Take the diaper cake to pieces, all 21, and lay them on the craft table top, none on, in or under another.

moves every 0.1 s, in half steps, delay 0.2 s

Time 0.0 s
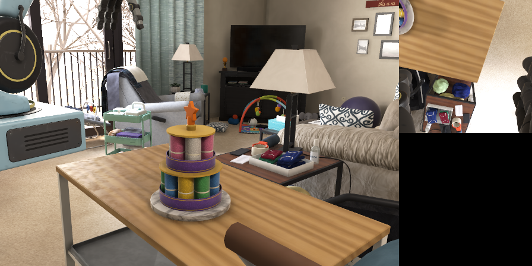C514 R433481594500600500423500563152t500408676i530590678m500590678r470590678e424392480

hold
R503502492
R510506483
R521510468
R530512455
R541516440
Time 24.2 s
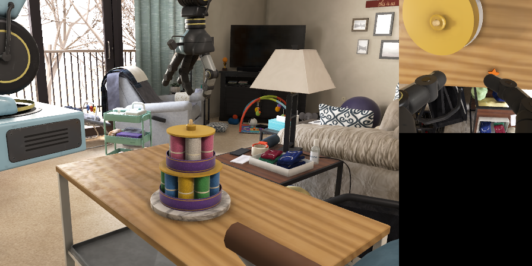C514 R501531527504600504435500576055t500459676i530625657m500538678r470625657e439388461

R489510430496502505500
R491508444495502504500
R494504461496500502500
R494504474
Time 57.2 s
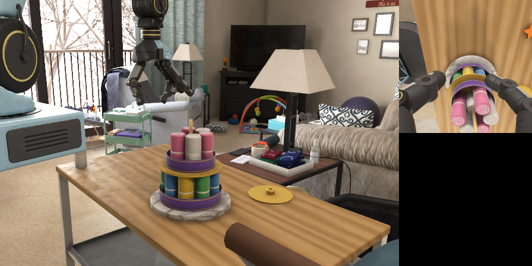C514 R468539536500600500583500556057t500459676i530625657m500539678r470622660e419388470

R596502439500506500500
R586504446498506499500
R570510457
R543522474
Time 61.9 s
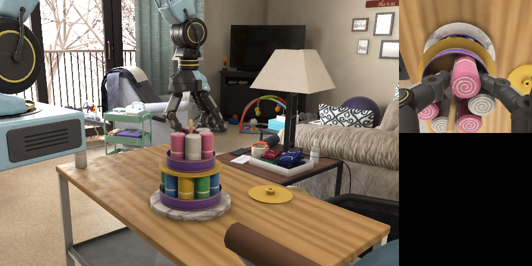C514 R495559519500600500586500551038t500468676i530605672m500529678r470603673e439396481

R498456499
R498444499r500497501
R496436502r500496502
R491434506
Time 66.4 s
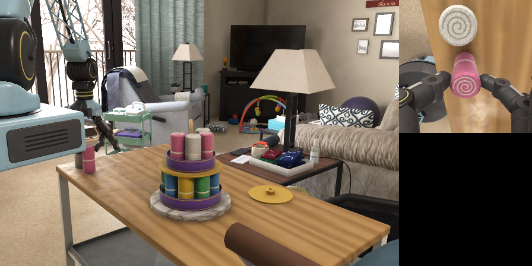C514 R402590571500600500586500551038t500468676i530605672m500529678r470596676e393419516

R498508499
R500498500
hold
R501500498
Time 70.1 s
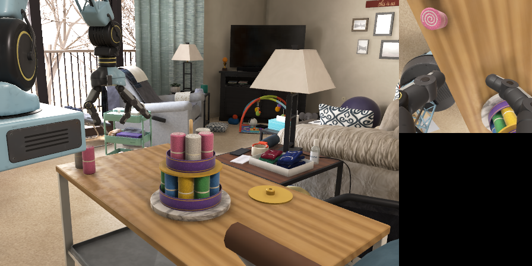C514 R427560557500600501595500531060t500458676i530625657m500541678r470623659e404397491

R591454452498522499500
R593454454498522499500
R591456452498522499500
R590458454498522499500
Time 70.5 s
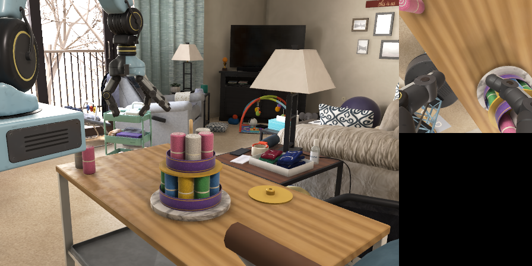C514 R448550546500600501599500514060t500458676i530625657m500541678r470623659e410392481

R591460450498522499500
R595466450500520500500
R599476448500516500500
R602488448498512499500
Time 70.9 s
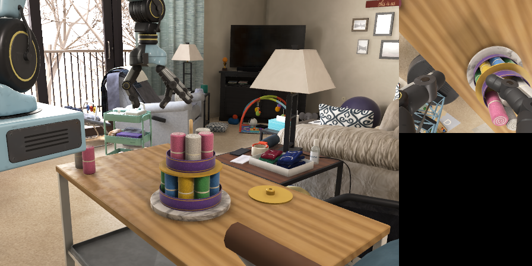C514 R466541536500600501600500498060t500458676i530625657m500541678r470623659e415389473

R600496447498508499500
R596498446498508499500
R594500445500508500500e535510510
R585504451500506500500
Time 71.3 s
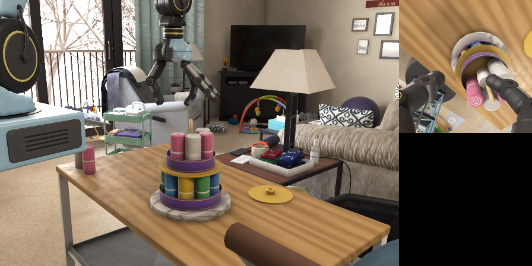C514 R486538526500600501599500489060t500458676i530625657m500541678r470623659e422388471

R573512461498504499500
R546524477
R523536489498502499500
R507534497
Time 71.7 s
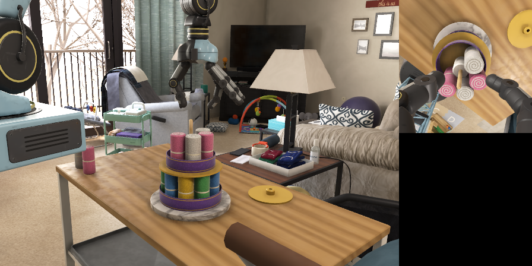C514 R501538517500600501599501485060t500458676i530625657m500541678r470623659e430391474

R500526500
R500512500501500498500
hold
hold
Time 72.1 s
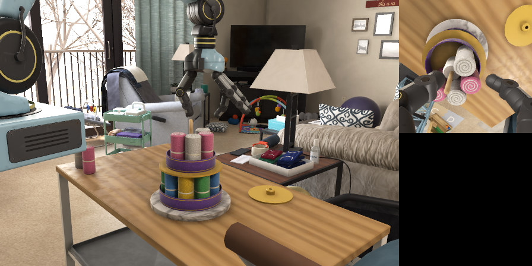C514 R506545515500600500599500484060t500458676i530625657m500541678r470623659e434393478

hold
R500510500
R500522500
R500532500
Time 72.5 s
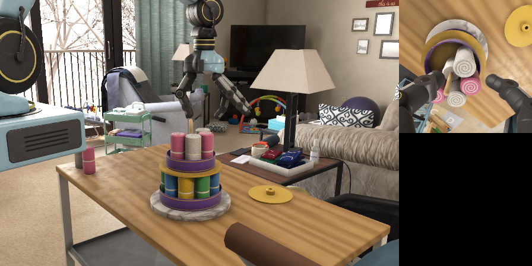C514 R506545515500600500599500484060t500458676i530625657m500541678r470623659e434394478

R500536500
R498538499
R500540500
R502536501
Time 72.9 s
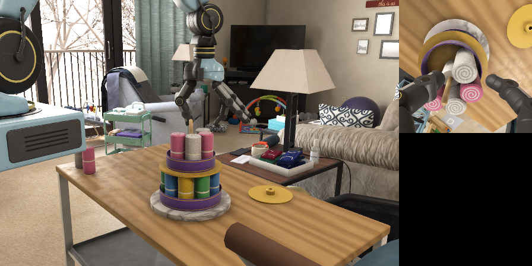C514 R506551515500600500599500484060t500458676i530625657m500541678r470623659e436396481

R500530500
R498520499
R497512500
hold
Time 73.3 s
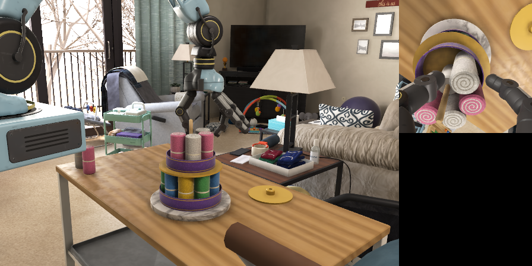C514 R506559515500600500599500484060t500458676i530625657m500541678r470623659e440399485

R500502500
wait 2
Rt500503500m500497500r500502498
Rt500505500m500495500
hold
Rt500505500m500495500
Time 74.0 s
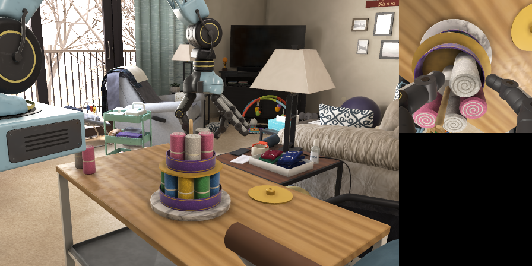C514 R506560515500600500599500484059t500458676i530625657m500540678r470623659e441400485

Rt500505500m500495500
Rt500505500m500495500
Rt500505500m500495500
Rt500505500m500495500
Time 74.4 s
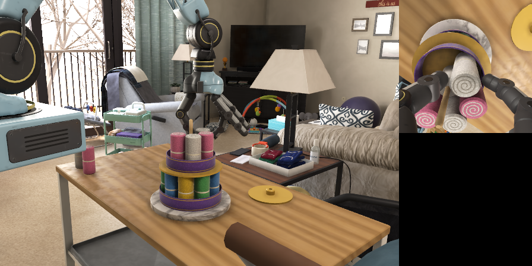C514 R506560515500600500599500484048t500463676i530625657m500534678r470622660e441400485

Rt500505500m500495500
Rt500502499i500499501m500497499
Rt500505498i500495504m500491497r500500499
Rt500508497i500493506m500485495r500496504
Rt500509498i500492506r500492506
Rt500509498i500492506m500485496r500492506
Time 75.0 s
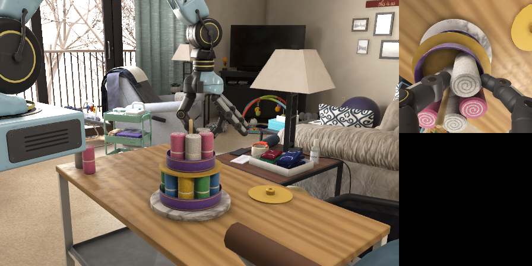C514 R506560515500600500599500484040t500467676i530624657m500531678r470622660e441400485

Ri500492506m500486496r500492506
Ri500492505r500492505
Ri500492505
Ri500492505r500497502
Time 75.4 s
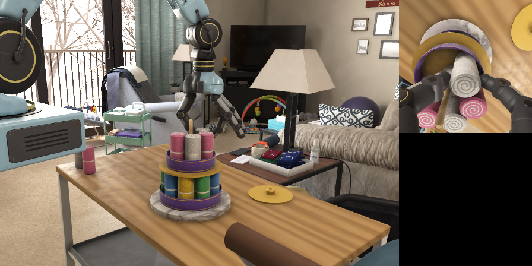C514 R506560515500600500599500484038t500468675i530614665m500529677r470612667e441400485

R500494500i500492505r500495503
R500486500i500492505r500494503
R500474500i500491504r500497502
R500462500r500497501
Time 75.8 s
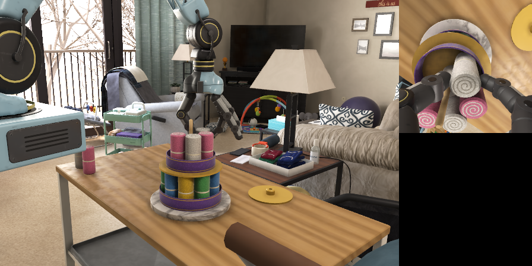C514 R506560515500600500599500484038t500468675i530604671m500529677r470606671e441399485

R500450500
R500440500
R498432503i500499501r500497501
R491430509r500496502
